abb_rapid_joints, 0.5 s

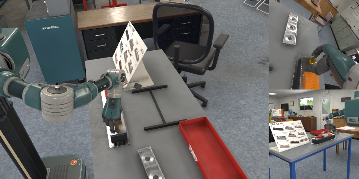R joints 89 36 -107 94 78 -109 165, 515 -207 93, 1 -1 -100, -29 -96 1, 38, tips 15 20 124, 24 73 126, 7 73 125, -10 41 66, -21 39 60. Torso joints 732. Base. Camera 569 -887 828, 4 78 -62, 99 -9 -5
MoveAbsJ [89.1,35.8,-106.5,93.6,77.8,-109.1,165.0], vmax, fine, tool0;
g_MoveTo 37.6;
Set_thumb [15.1,20.4,124.1];
Set_index [23.5,72.9,125.7];
Set_middle [6.5,73.0,125.3];
Set_ring [-9.8,40.7,66.3];
Set_little [-21.0,38.7,59.9];
Set_torso [732.4];
Set_base [0.0,0.0,0.0];

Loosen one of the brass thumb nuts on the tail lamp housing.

MoveAbsJ [89.5,35.2,-107.3,92.6,79.4,-108.9,165.9], vmax, fine, tool0;
g_MoveTo 20.3;
Set_thumb [15.1,30.9,124.1];
Set_index [23.5,66.9,125.7];
Set_middle [6.5,62.6,125.3];
Set_ring [-9.9,40.8,66.3];
Set_little [-20.7,38.6,60.0];
